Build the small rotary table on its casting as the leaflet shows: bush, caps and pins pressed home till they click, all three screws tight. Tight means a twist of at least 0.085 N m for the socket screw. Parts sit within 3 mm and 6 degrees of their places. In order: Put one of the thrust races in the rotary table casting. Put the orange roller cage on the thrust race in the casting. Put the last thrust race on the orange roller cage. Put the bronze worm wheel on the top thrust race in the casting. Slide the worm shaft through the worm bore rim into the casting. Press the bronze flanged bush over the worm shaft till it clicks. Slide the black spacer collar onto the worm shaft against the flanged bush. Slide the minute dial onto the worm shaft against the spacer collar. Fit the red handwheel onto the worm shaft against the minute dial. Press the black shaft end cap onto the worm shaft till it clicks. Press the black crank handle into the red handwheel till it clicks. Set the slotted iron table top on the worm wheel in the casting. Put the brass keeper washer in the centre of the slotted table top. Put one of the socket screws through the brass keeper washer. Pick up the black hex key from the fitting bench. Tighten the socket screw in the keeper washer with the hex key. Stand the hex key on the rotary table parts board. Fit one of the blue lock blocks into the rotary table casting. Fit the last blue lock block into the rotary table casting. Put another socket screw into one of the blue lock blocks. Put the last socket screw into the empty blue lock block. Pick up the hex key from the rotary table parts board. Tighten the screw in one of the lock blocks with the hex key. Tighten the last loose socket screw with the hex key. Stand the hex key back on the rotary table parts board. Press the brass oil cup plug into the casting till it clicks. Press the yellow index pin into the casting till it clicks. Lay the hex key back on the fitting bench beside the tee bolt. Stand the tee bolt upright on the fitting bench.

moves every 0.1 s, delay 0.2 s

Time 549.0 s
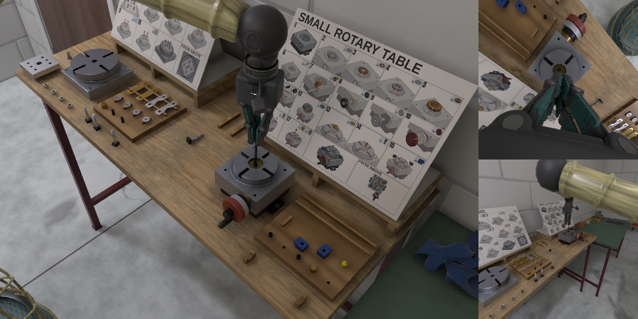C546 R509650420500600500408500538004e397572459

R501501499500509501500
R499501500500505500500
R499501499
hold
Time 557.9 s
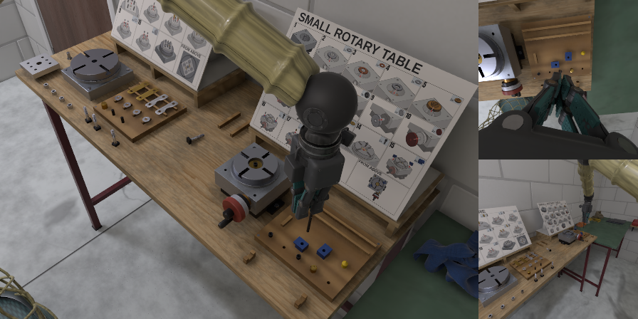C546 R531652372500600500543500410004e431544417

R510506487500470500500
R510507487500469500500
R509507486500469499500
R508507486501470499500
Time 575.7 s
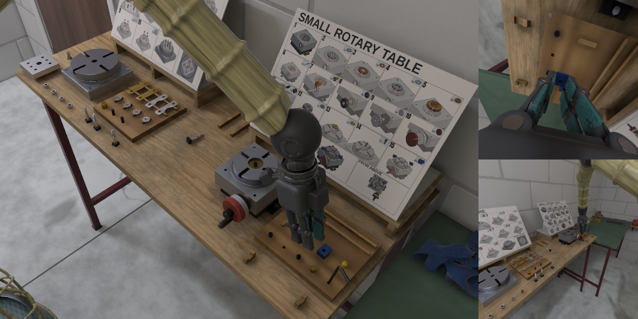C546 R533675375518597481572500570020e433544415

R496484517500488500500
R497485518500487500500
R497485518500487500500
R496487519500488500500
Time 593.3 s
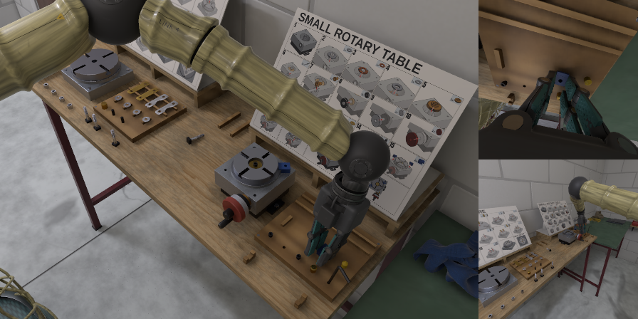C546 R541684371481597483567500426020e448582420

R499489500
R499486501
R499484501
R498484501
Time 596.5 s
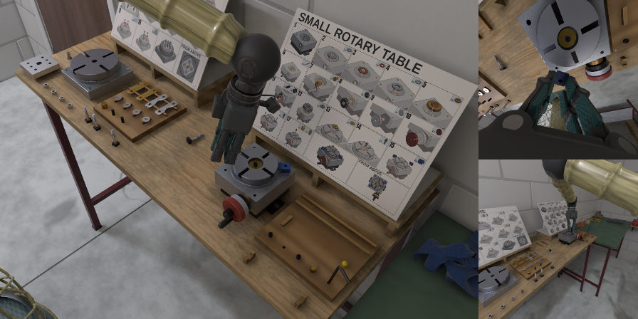C546 R491659415474596499502500400020e400562454

R499509500
R500508500
R500507501
R499505501
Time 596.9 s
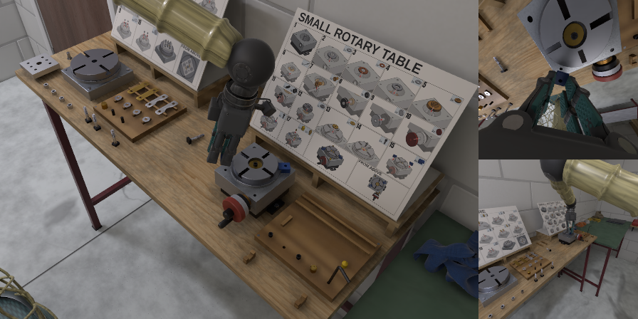C546 R489662417474596500501500400020e398563455

R499503500
R500502500
hold
R500500499
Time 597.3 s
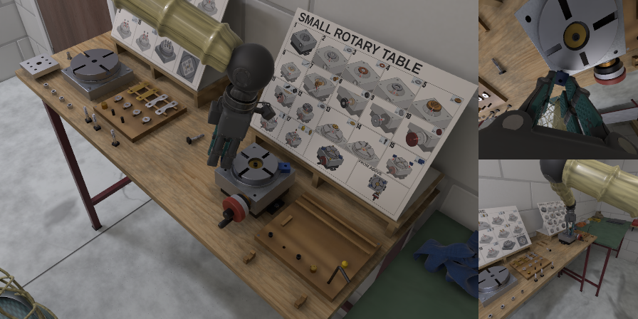C546 R489665417474597500501500400020e399564456

hold
hold
hold
hold
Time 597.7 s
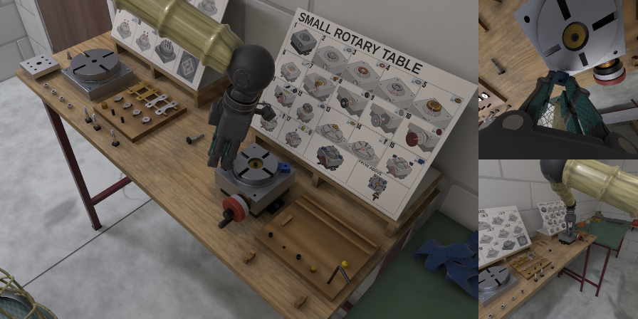C546 R489665417474597500501500400020e399565455

R499499501
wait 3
R500500500
R500501500
R500502501
R500502501
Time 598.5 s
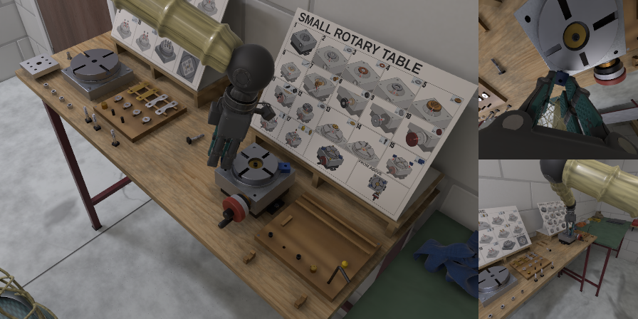C546 R489665417474597500501500400020e399565456

R499502501
R499503500
R500504500
R500504500
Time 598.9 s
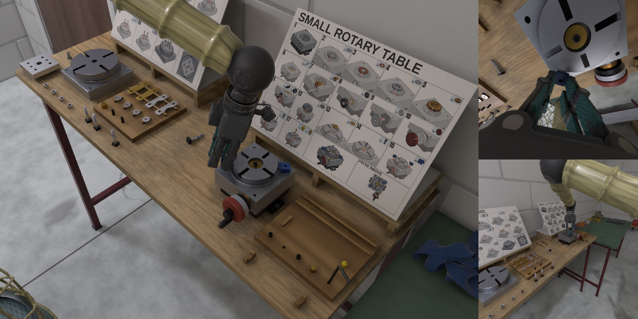C546 R489666417474596500501500400020e399565456

R500503500
R500502500
R500502500
hold
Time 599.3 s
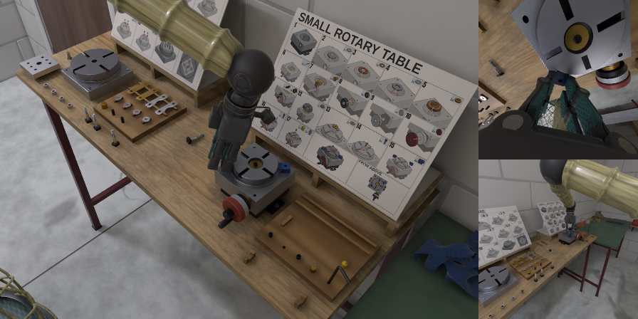C546 R489668417474596500501500400020e400566456

R499501500
hold
hold
R500499500
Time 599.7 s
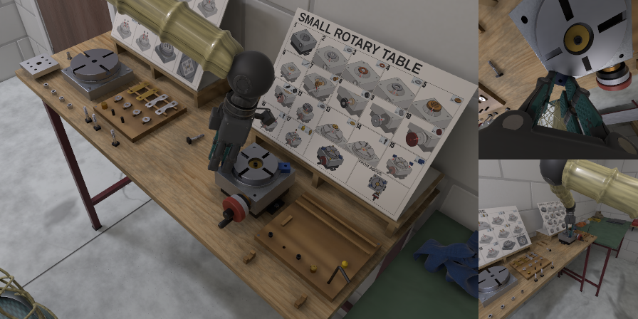C546 R489668417474596500501500400020e400566456

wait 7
R500500500
hold
hold
R500501499
hold
hold
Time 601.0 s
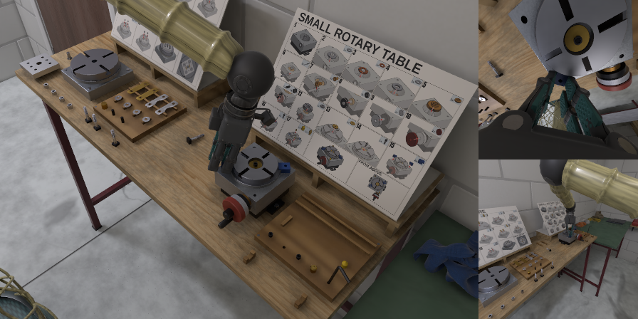C546 R489669417474597500501500400020e400566456

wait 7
R499500501
hold
R500500500
hold
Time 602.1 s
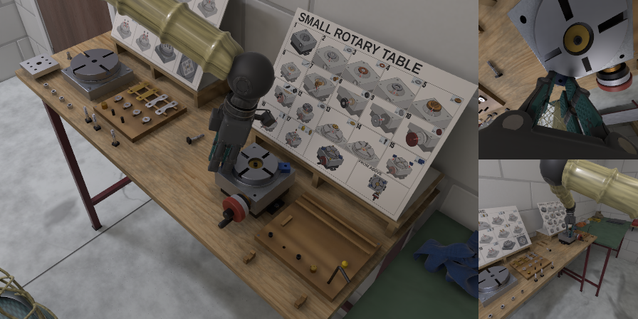C546 R489669417474597500501500400020e400567456

hold
hold
R499500500
hold
R499501500
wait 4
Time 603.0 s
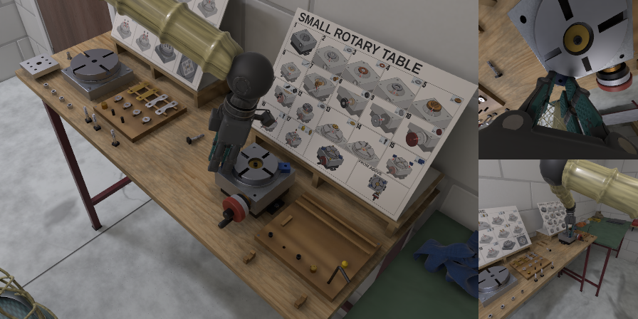C546 R489669417474597500501500400020e400567456

hold
hold
hold
R499501500500500500514
R499501500500500500507
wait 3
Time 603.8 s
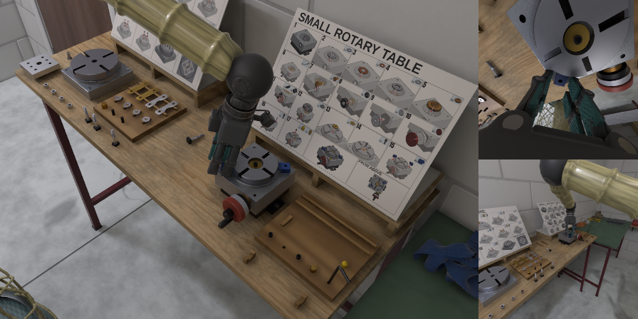C546 R489669417474597500501500400028e400567456

hold
hold
hold
R500499500
hold
hold
R500500500
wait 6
R500498500
R500496500
R500494500
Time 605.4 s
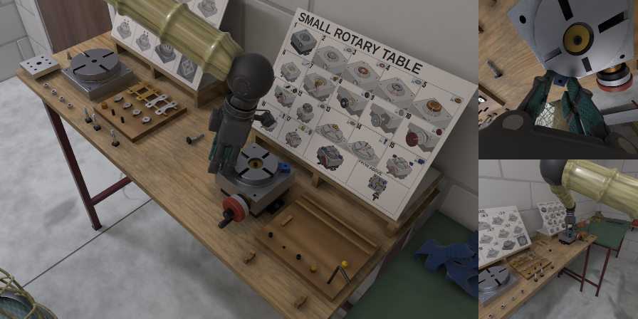C546 R489669417474597500501500400027e400567456

R499491500
R499489500
R501487499500500500491
R504486495500500499500
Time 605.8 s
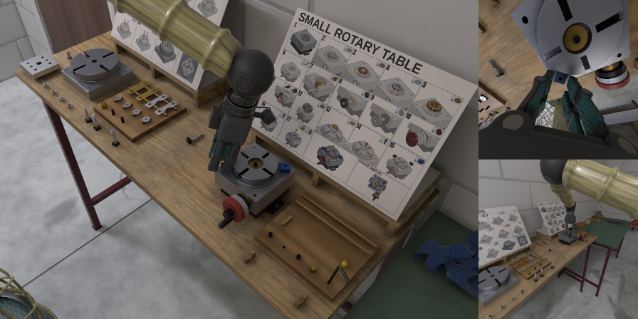C546 R489667417474597500501500400027e400565456

R507487489500500498500
R512492482500500496500
R516496476500500495500
R519499472500500494500
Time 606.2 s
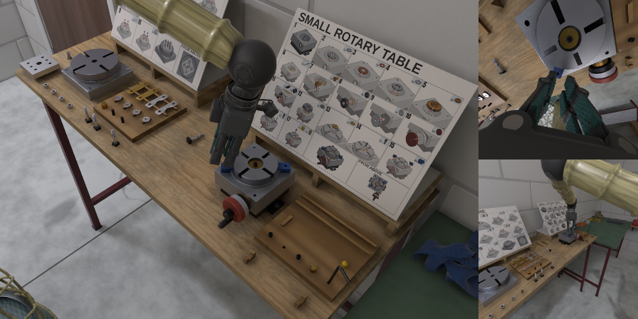C546 R491661415476597500501500400018e400562454

R519499472500500493500
R518499473500500493500
R518500473500501493500
R517504472500501493500
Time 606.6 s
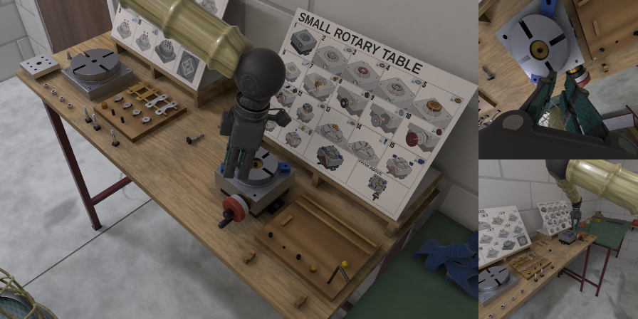C546 R499660403484599500501500400018e406561450

R516508472499500494500
R515512473499500494500
R513514476500500494500
R508514484500500496500
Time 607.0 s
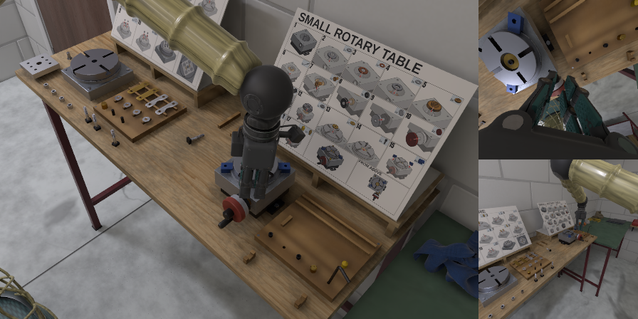C546 R507662391493600500500500400018e412561446

R504513492
R502513497
R501514498500500499500
R500515498
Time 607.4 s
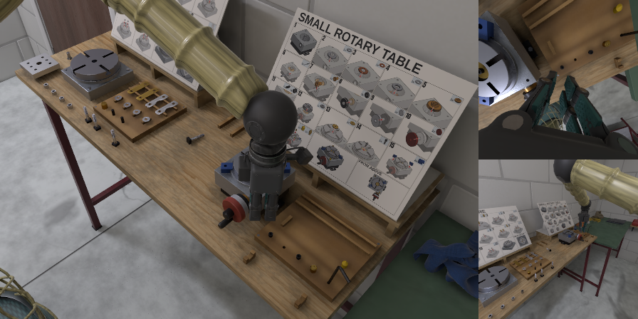C546 R511668384499600500500500400018e418563443

R500515498
R500515500
R500514501
R500513501
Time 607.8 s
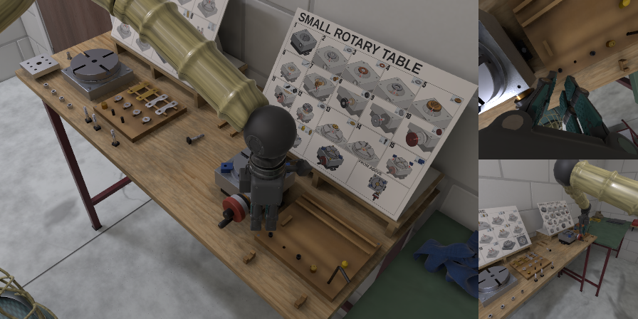C546 R511675383499600500500500400018e420567443

R500511500
R500508499
R500504500
R500501500
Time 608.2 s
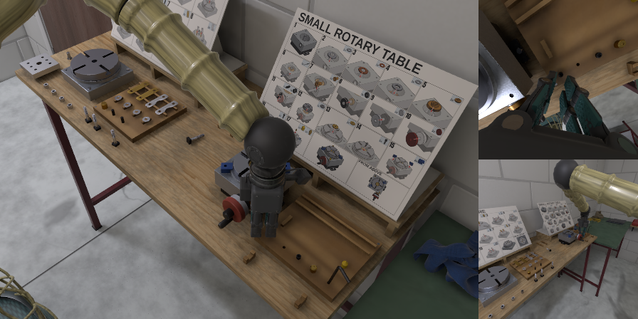C546 R512681383499600500500500400018e422570443

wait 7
R499500500
R499501501
R499502501
R499502501
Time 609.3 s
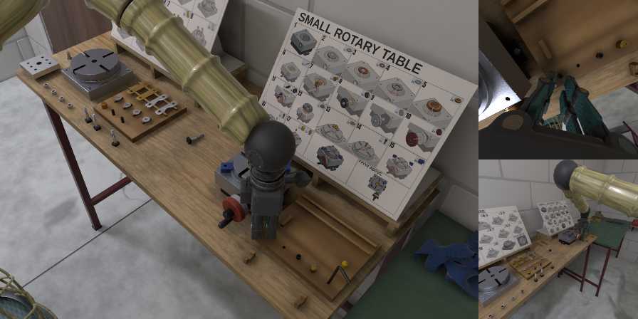C546 R512682383500600500500500400018e423571443

R499503500
R499504500
R500504500
R500503500
